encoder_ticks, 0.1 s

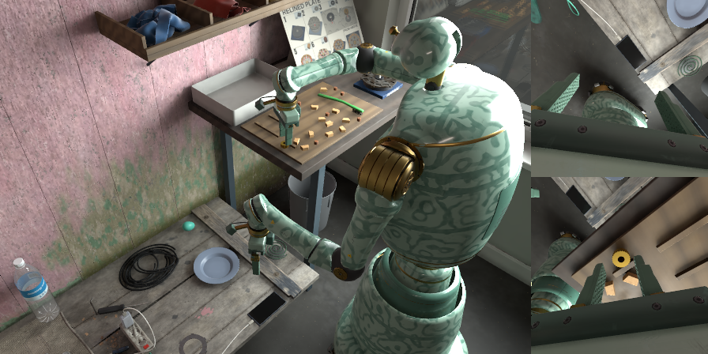R joints 100 9 -90 79 122 -108 48, 538 -4 872, -1 0 -100, 83 -55 0, 42. L joints 14 6 4 102 54 -131 73, 422 292 630, 0 0 -100, 47 -88 0, 110. Torso joints 230. Base. Camera -139 991 1746, 46 -60 -66, -80 -61 0
3182,2154,1020,2947,3433,823,2589,42,2209,2116,2092,3212,2659,558,2880,110,230,0,0,2048

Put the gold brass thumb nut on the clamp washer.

3177,2154,1019,2944,3427,826,2586,42,2209,2116,2092,3212,2658,558,2880,110,230,0,0,2048
